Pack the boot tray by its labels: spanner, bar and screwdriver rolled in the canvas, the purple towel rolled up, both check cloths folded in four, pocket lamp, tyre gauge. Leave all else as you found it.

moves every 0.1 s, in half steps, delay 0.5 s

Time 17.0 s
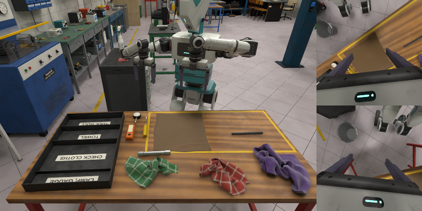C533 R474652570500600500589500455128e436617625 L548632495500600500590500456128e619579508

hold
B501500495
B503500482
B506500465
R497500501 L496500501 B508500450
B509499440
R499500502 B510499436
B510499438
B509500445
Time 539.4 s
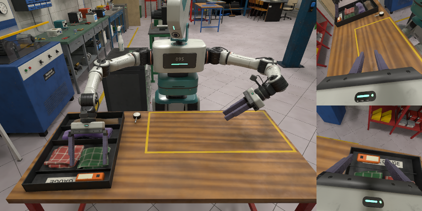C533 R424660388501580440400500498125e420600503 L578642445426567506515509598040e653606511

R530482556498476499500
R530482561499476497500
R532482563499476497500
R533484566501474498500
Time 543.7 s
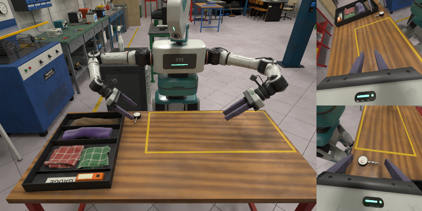C533 R461667494574568497495501400124e394606566 L578642445426567506515509598040e653606511

R506516500499502497500
R504512499
hold
R502502501
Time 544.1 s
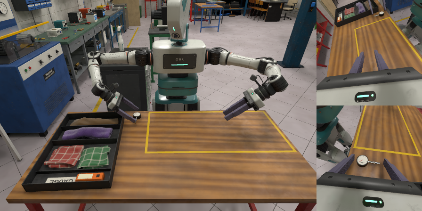C533 R463673493575566497495501400115e394606564 L578642445426567506515509598040e653606511

hold
hold
R497500501500498500495
R497500503501498498500
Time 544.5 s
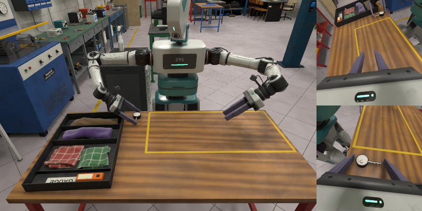C533 R465676493576565496495501400115e394607563 L578642445426567506515509598040e653606511

R497500503501500498495
R497500501500500500497
hold
hold
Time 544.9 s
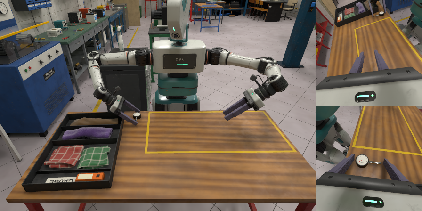C533 R465677494576565497495501400115e394607563 L578642445426567506515509598040e653606511

hold
hold
hold
R500500500500500500495
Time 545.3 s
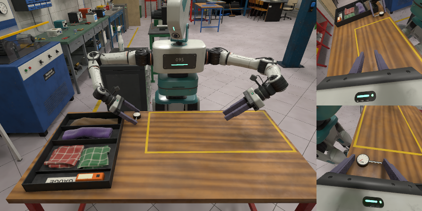C533 R465677494576564497496501400108e394607563 L578642445426567506515509598040e653606511

hold
R499500502500500500495
hold
R500500500
hold
R500500500500500500495
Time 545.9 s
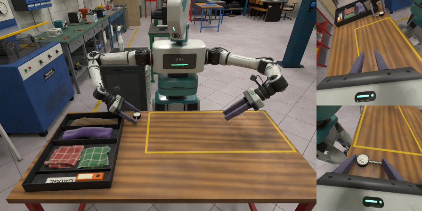C533 R465677494576564497496501400102e394607563 L578642445426567506515509598040e653606511

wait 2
R499490497
R499478496
R499466496
R499458496
R499454496
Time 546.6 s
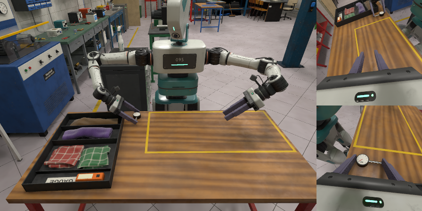C533 R465677494576564497496501400100e394607563 L578642445426567506515509598040e653606511

R500454494
R498460493
R497468491
R496476488501502498500
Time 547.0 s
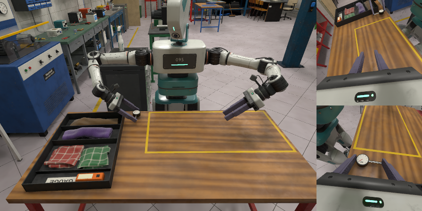C533 R464671493576565497495501400100e394606564 L578642445426567506515509598040e653606511

R492484485501504498500
R489486477500508500500
R485486470500510500500
R477488461498514499500
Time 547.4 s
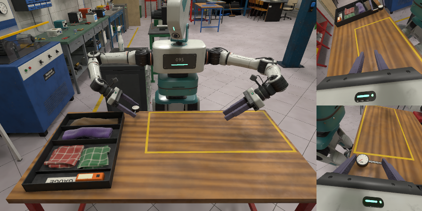C533 R464663492576565497496501400100e394606565 L578642445426567506515509598040e653606511

R473488455498516499500
R470488452500518500500
R467488447500520500500
R463490441500520500500
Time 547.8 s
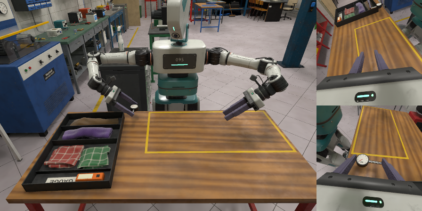C533 R462659488576564495492501400100e394606564 L578642445426567506515509598040e653606511

R460492436500522500500
R461492434499524502500
R459492434499526502500
R457492433500526500500
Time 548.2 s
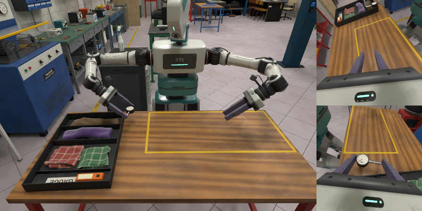C533 R457656479576564486481501402100e394606562 L578642445426567506515509598040e653606511

R453492432500526500500
R453494432498526499500
R455496434498528499500
R456498437499528502500
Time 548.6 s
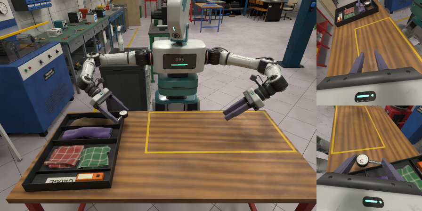C533 R447654463571564472463501407100e394606557 L578642445426567506515509598040e653606511

R460498438499524502500
R461498439500524500500e506492470 Le502500501
R463500441500524500500
R461500445499522504500
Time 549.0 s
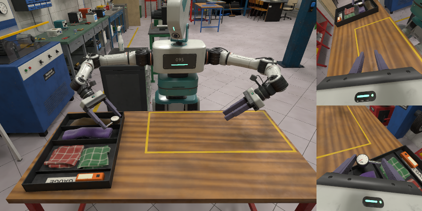C533 R439652450566564460448501415100e394606552 L578642445426567506515509598040e653606511

R461504447499522504500
R462504443497522503500
R460506442496524505500
R459508440498524506500
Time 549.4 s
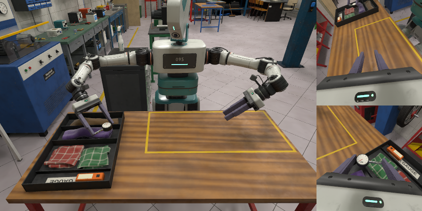C533 R428652434556564447430501428100e395605546 L578642445426567506515509598040e653606511

R460508438499524504500
R458510435499526504500e516494457 Le502500501
R456510435496526505500e520494454
R456510435496524505500
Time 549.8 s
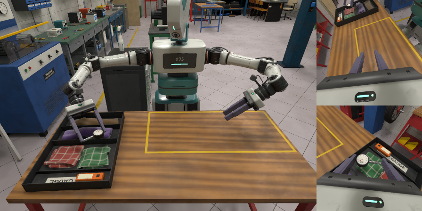C533 R420653422545565438420499441100e397605539 L578642445426567506515509598040e653606511

R455514439498524506500
R458516442498524506500
R461516447498524506500
R464516450498524506500
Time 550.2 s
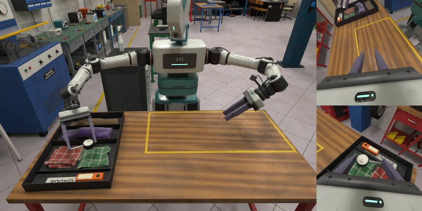C533 R412655410532565432411496454100e400605530 L578642445426567506515509598040e653606511

R465514454499522504500
R469512460499520504500
R475510468497520503500
R481508475499518504500
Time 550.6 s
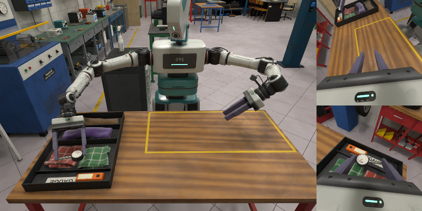C533 R402658395515565426404492473100e406606519 L578642445426567506515509598040e653606511

R485504482499514504500
R491500491499508502500
R495498496
hold
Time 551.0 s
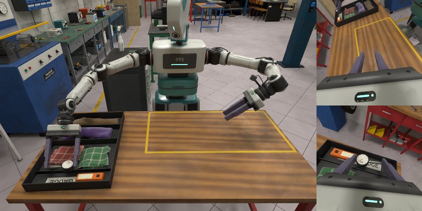C533 R395661386503565424401489487100e414608509 L578642445426567506515509598040e653606511

hold
R500508500
R498516499
R499522497
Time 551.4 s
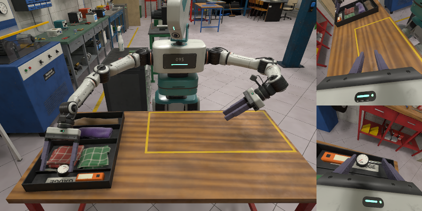C533 R392662382493564423401487498100e419608504 L578642445426567506515509598040e653606511

R499528497
R499530497499502497500
R501530498
R499522497
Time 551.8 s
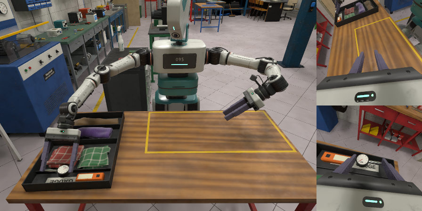C533 R392663382494564423401487497100e419609504 L578642445426567506515509598040e653606511

R499516497
hold
hold
hold
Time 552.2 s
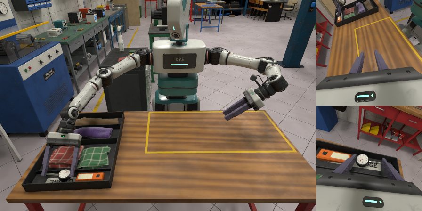C533 R392669381494564423401488498100e422613502 L578642445426567506515509598040e653606511

hold
R500500500
hold
R500502500
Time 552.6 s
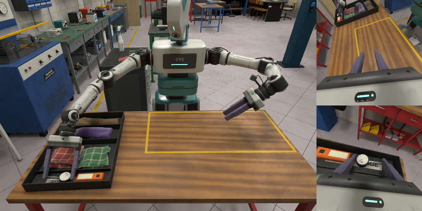C533 R392672381494564423401488498100e424616500 L578642445426567506515509598040e653606511

R500504500
R500504500
R499504502
R499506502
R497506501502500501500
R500504500
